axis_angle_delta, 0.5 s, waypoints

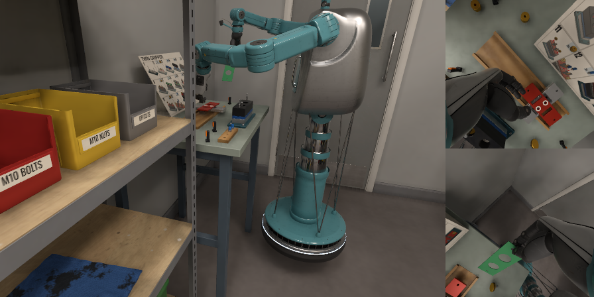R 513 -186 1097, 1 55 -84, -1 -84 -55, 0, tips 15 43 123, 24 47 125, 6 49 124. L 532 222 962, 7 -86 -51, -7 -52 85, 29, tips 15 -25 124, 24 -69 125, 7 -69 125. Base. Camera 81 1425 1210, 26 -89 -37, -96 -29 3

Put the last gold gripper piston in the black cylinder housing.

right position: 0.0 0.0 0.0; thumb: 0.4 2.1 -1.0; index: -0.6 -1.6 -0.9; middle: -0.3 -2.0 -1.6
left position: -4.8 -8.8 3.8; rotation: 0.62 -0.35 -0.71 34.0; gripper: 2.8; thumb: 0.0 0.0 0.0; index: 0.0 0.0 0.0; middle: 0.0 0.0 0.0
